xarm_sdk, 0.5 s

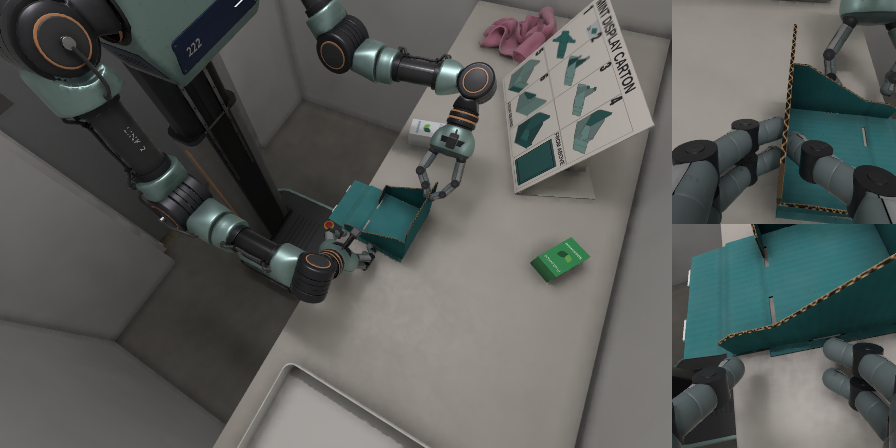R 449 -133 39, -3 67 -74, 97 -15 -17, 54, tips 0 -36 146, 12 35 146, -12 35 147. L 571 13 142, 0 -77 -64, -100 0 0, 0, tips 0 8 144, 12 -6 146, -12 -7 146. Base. Camera 633 -402 796, -29 35 -89, 87 48 -10
right.set_servo_cartesian([449.4, -133.0, 39.3, -166.8, -40.3, 72.4])
right.set_gripper_position(364)
right.move_thumb(0.0, -36.2, 145.5)
right.move_index(11.5, 34.8, 146.4)
right.move_middle(-11.5, 34.8, 146.5)
left.set_servo_cartesian([571.0, 13.2, 141.6, -179.6, -50.2, -90.3])
left.set_gripper_position(0)
left.move_thumb(0.0, 7.5, 144.4)
left.move_index(11.5, -6.1, 145.7)
left.move_middle(-11.5, -7.0, 145.8)
base.move(0.0, 0.0, 0.0)

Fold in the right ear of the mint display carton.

right.set_servo_cartesian([445.2, -107.5, 30.9, -166.1, -43.5, 53.6])
right.set_gripper_position(304)
right.move_thumb(0.0, -32.2, 145.6)
right.move_index(11.5, 30.3, 146.5)
right.move_middle(-11.5, 30.1, 146.6)
left.set_servo_cartesian([569.1, 14.4, 137.1, -180.1, -49.9, -90.0])
left.set_gripper_position(1)
left.move_thumb(0.0, -13.0, 132.8)
left.move_index(11.5, 9.0, 138.3)
left.move_middle(-11.5, 8.1, 138.0)
base.move(0.1, 0.0, 0.0)
